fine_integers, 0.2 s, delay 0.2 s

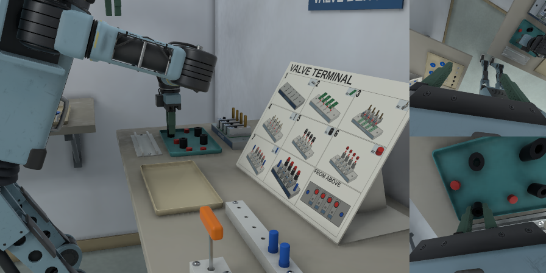R 425 15 29, 0 0 -100, -20 -98 0, 23. L 330 279 391, 0 0 -100, 0 -100 0, 110. Base. Camera -52 -1196 381, 42 86 -28, 90 -44 -1
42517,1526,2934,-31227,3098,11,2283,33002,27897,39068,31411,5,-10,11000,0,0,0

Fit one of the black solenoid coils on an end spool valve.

42884,1483,7290,-31233,3097,18,1426,33005,27897,39066,31411,5,-12,11000,-2,-1,1
